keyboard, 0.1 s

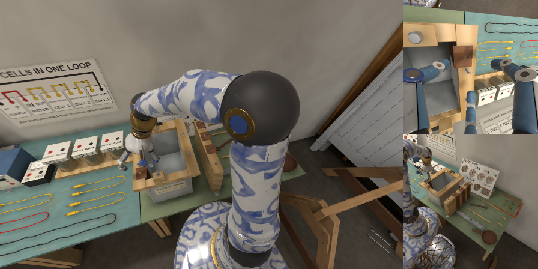R -237 515 332, -33 94 -9, -93 -31 22, 79, tips 0 -48 147, 41 24 147, -41 23 147. Base. Camera 773, 0 74 67, 100 0 0

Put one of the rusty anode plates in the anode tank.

> a2 r1 s5 i2 q6 j1 z21
